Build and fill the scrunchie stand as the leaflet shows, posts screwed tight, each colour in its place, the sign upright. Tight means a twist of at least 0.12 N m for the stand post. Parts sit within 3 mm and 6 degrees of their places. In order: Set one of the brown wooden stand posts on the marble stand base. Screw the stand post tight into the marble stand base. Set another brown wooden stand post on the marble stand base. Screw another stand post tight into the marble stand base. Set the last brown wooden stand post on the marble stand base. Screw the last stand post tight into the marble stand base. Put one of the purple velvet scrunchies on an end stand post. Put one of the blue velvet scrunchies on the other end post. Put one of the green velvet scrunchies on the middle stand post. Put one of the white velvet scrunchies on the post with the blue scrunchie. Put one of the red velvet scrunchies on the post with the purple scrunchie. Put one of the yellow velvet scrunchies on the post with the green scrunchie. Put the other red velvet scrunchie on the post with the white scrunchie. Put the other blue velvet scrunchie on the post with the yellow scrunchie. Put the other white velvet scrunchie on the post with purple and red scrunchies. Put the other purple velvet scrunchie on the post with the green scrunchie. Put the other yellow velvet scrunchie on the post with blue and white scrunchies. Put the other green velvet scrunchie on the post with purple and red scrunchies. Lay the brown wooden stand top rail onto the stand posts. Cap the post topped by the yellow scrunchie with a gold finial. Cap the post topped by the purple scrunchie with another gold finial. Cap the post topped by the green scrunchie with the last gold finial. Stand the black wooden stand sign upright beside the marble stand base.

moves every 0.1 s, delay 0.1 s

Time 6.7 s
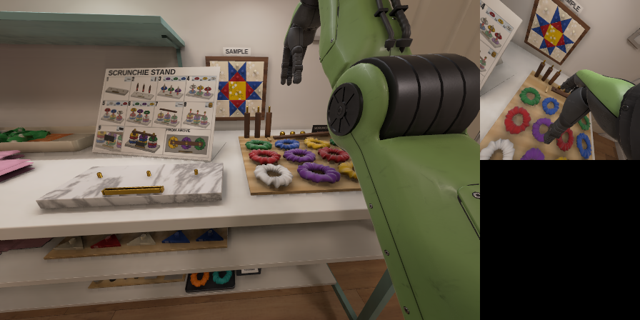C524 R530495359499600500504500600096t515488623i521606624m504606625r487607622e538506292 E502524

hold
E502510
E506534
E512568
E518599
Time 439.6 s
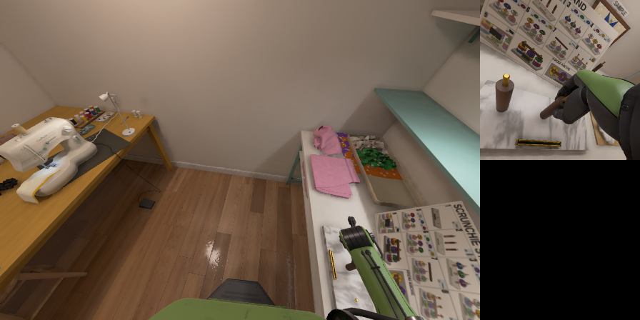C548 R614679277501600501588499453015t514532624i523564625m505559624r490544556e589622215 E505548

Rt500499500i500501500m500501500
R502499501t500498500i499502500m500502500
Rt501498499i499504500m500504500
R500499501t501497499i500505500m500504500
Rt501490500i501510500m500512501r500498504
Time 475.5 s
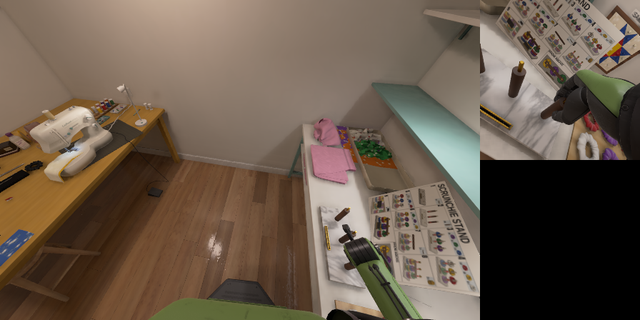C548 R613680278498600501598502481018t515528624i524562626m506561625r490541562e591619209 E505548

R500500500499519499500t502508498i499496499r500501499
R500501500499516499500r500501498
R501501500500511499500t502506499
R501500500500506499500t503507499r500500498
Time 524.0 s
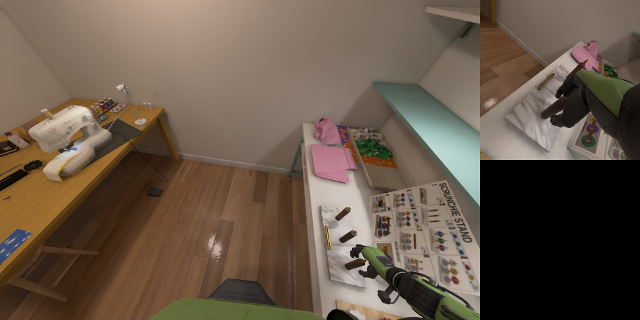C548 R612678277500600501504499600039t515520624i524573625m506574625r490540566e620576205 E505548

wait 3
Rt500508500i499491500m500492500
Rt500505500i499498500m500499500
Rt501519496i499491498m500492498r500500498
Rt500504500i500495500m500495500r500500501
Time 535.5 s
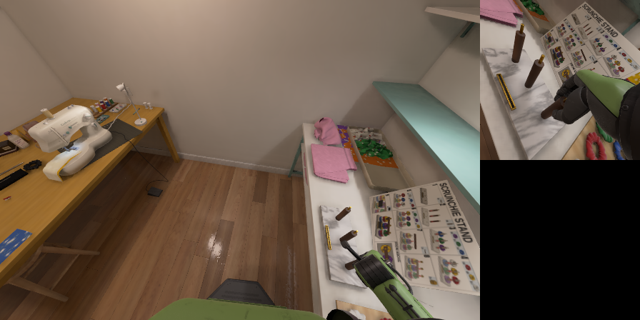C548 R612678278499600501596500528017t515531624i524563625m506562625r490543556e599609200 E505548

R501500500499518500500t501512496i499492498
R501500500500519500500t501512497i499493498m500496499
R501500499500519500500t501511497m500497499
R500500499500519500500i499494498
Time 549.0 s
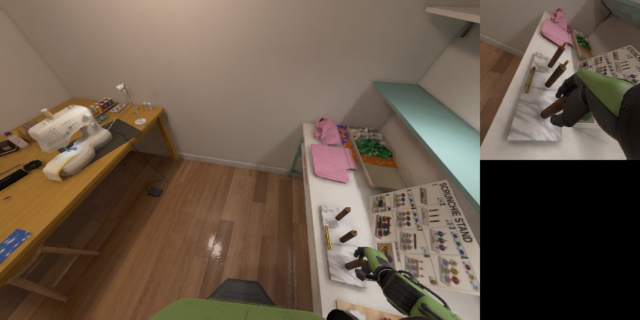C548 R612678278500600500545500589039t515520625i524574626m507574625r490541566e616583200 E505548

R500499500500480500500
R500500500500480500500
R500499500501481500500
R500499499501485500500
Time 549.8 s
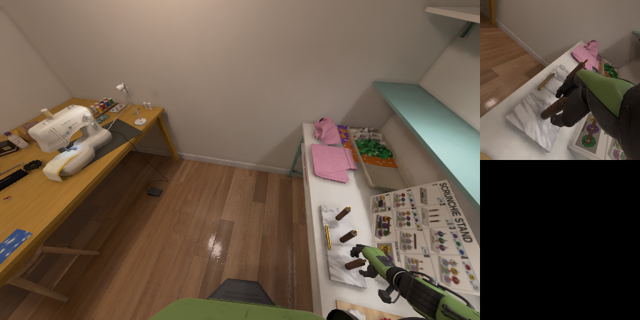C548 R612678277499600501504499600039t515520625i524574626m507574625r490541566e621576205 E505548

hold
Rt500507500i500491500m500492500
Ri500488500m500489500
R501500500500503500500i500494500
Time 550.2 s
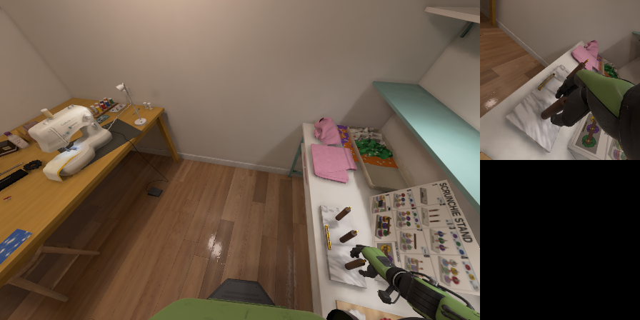C548 R612678278499600501504499600028t515524625i524567626m507568625r490541566e621576205 E505548

R500500500499507500500t500506500i500495500
R500500500499513500500t501504499i499497499m500499499
R500500500499517500500t501511497i499492498m499496498r500500498
R500500500499518500500t501512496m499495498r500500497
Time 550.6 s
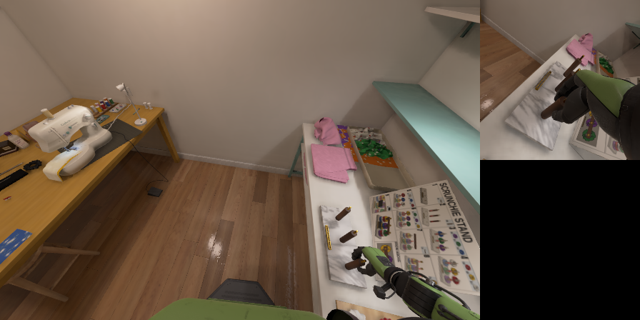C548 R612678278499600500521500598019t515530624i524563625m506563625r490541566e619578204 E505548

R499500500500518500500t501512496i499493498
R500500500500519500500t502512496i498492497m500495498r500500497
R500500500500519500500t502514496i498490497m500494498r500500497
R500500500500519499500
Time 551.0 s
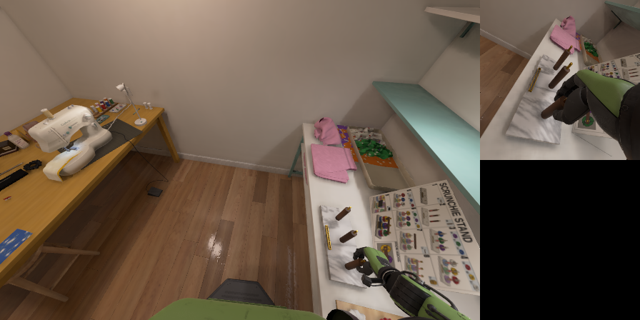C548 R612679278499600500547500588016t514531624i524563625m506562624r490541562e616584200 E505548

R500499500500518499500m500494498r500500497
R500499499500518500500
R500500499500519500500t502513496i498492497m500495498r500501497
R500500500500519500500t502511497i498492498r500501497
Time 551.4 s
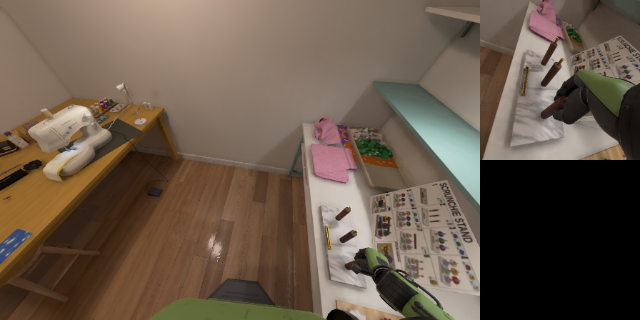C548 R612679278500600501569500572016t514531624i524563625m506561624r490541559e610592197 E505548

R499499500500519500500m500496499
R500500499500518500500t502510497i499493498r500501498
R500500500500518500500m500496499
R500500500499519500500t501509498m500497499r500501499
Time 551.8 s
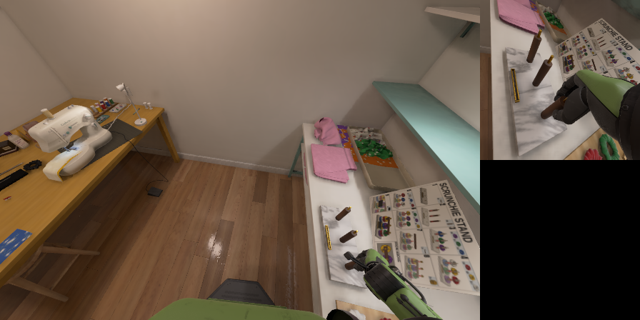C548 R612679278500600501586500551017t515530624i524563625m506561625r490542556e605601197 E505548

R500500500499519500500t501508498i499494498
R500500500500519501500m500498499
R500500500500518501500
R500499500500518501500t502508498
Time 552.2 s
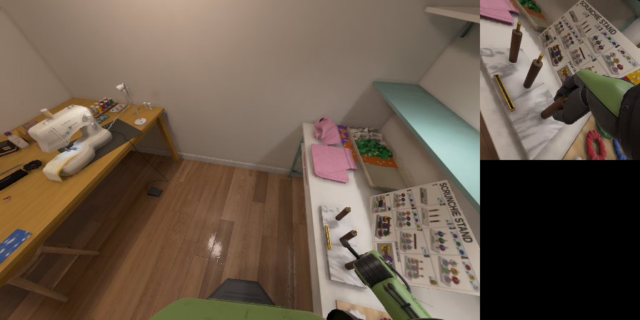C548 R612679278499600501597501525017t514530624i524562625m506562625r490543555e599609200 E505548

R500499500500519500500
R500500499499519500500
R500500499499518500500
R500500500500518500500t502509498m500497499
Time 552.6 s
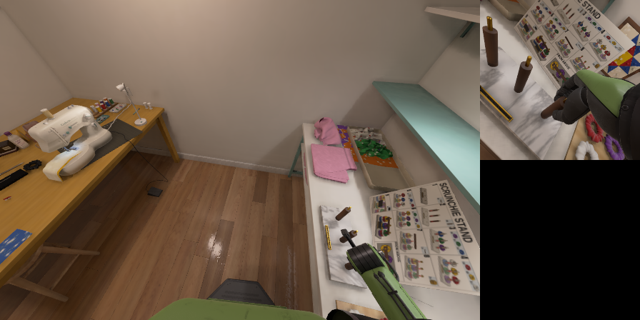C548 R613679278499600501600501498017t515530624i524562625m506562625r490543555e594615204 E505548

R500500500500519500500t502510498
R500499500500519500500i498494498
R500499500500519499500t502510497
R500499500499518499500
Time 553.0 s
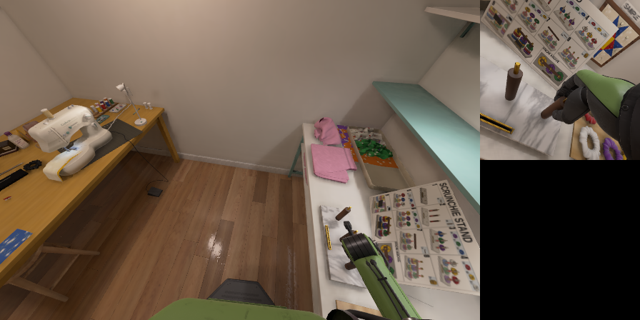C548 R613678278499600501595501470017t515530624i524562625m506561625r490543555e591620210 E505548

R500499500499518499500t502508498i499494499
R500499500500514499500t502509498m500498499
R500499500500510499500t502510497i499493498m500497499
Ri499494498
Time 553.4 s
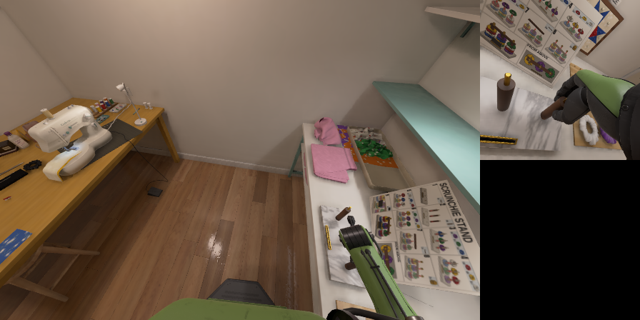C548 R613678278501600500587499451017t515530624i524562626m506561625r490543555e588623216 E505548

Rt502509498m500498499
Rt502508498i499495498
hold
Ri499495499
Rt502510498
Rt502511497i499494498
hold
R500499499500501500500t502509498i499495498
Rt502508498
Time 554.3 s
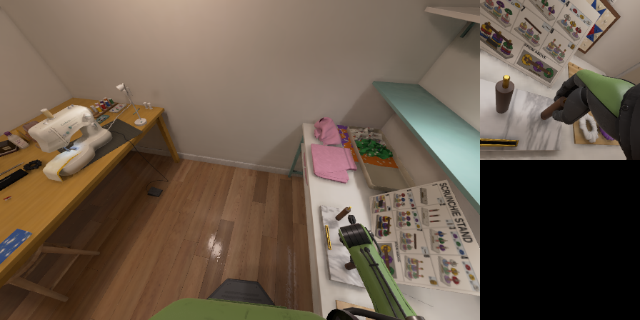C548 R613678278501600500586499450017t514529624i524562625m506561624r490543555e588623216 E505548

R500499500t502509498
Rt502510498
Rt501505499i499497500m500499500
Rt501500500i501500500m500499500
Rt500498500i500501500m500502500
Rt500497500i500503500m500503500
Rt500496500i500504500m500505500
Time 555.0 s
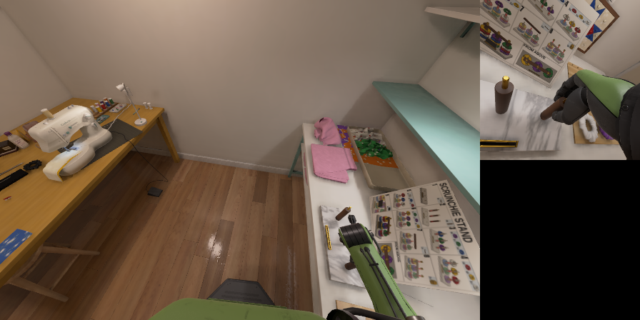C548 R613678278501600500586499449021t514527624i524563625m506563625r490543555e588623216 E505548

Rt500493500i500509500m500509500r500499503
Rt501494500i500509500m500509500r500499505
Rr500499506
Rr500499506
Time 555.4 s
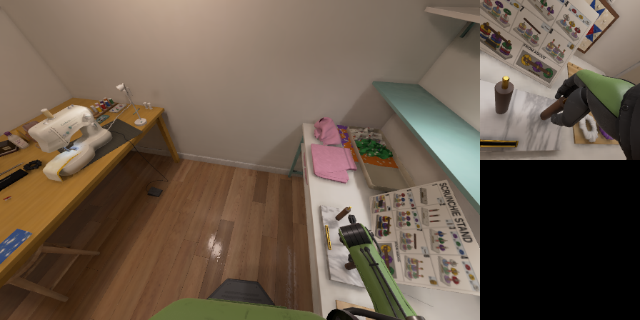C548 R613678278502600500586499449037t515521624i524573626m506572625r490542560e588623216 E505548

Rr500499505
Rr500499504
hold
R500500500500498500500
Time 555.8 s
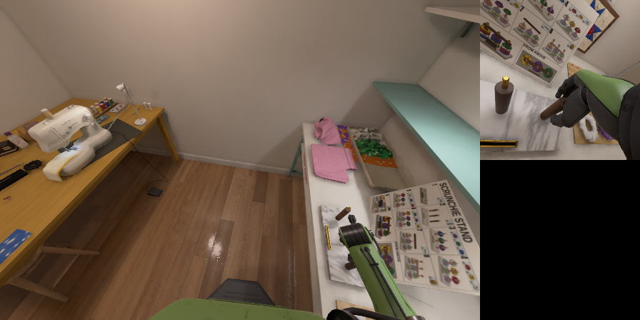C548 R613678278502600500586499449039t515520624i524574626m506573625r490540565e588623216 E505548

R500499499500494501500
R500499499500489501500m500501501
R500500500501484501500
R500500500501481501500
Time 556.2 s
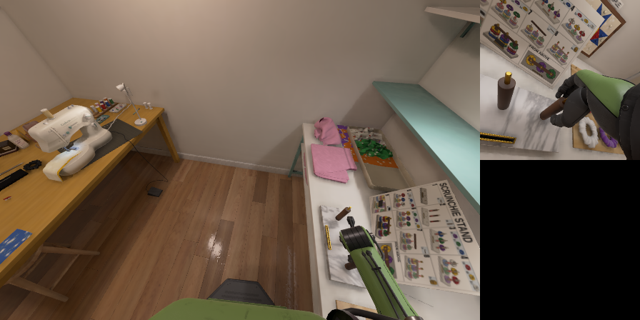C548 R613678278500600501593500463039t515520624i524574626m506574625r490540566e590621212 E505548

R500500500500480501500
R500500500500480501500
R500500500500480500500
R499500500500480500500
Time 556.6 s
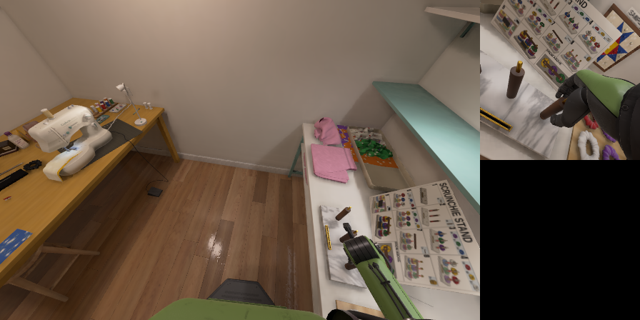C548 R613678278499600500600501492039t515520624i524574626m506574626r490540566e594616206 E505548

R499500500500480500500
R500500500501480500500
R500500500501480500500
R500501500500481500500
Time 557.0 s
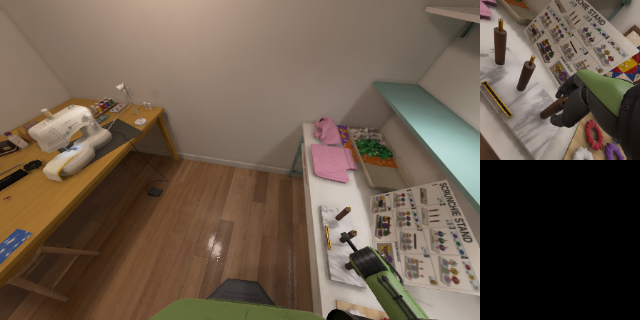C548 R613678278499600501598500521039t515520624i524574626m506574626r490540566e599609200 E505548

R500501500500481500500
R500500501500480500500
R499499500500480500500
R499499500501480500500
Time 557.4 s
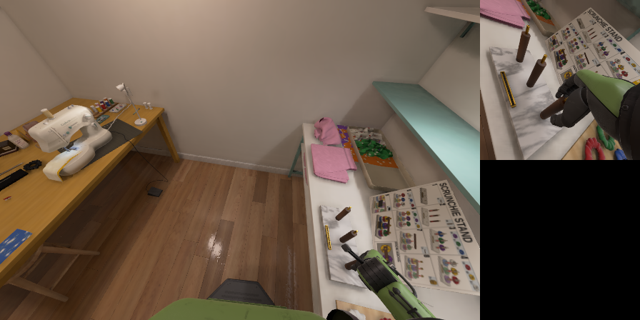C548 R612678278500600500587500549039t515520624i524574626m506574626r490540566e604601197 E505548

R499500500501480500500
R500500500500480500500
R500500500500480500500
R500500500500480500500
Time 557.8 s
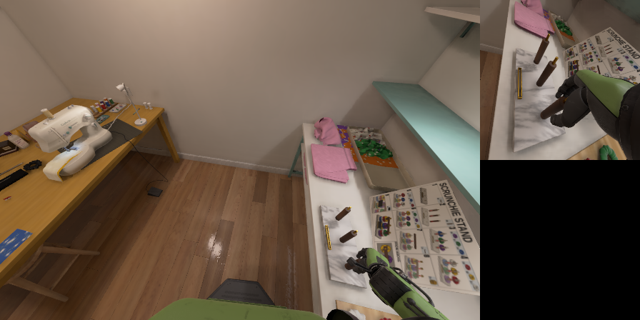C548 R612678278500600501569500572039t515520624i524574626m506574626r490540566e611592197 E505548

R500500500500481500500
R500500500499481501500
R500500500499480501500
R500500500500480500500
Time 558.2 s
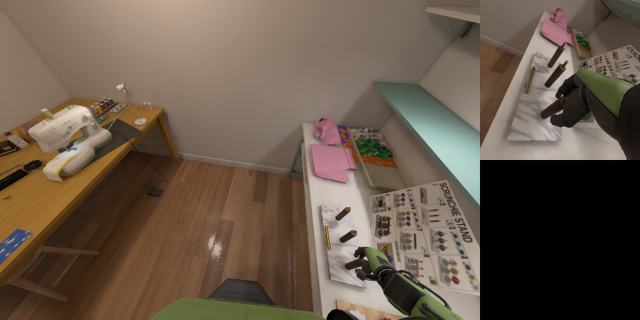C548 R612678278499600500545501589039t515520624i524574626m506574626r490540566e616583200 E505548

R500500500500480500500
R500500500500480500500
R500500500501480500500
R500500500501483500500
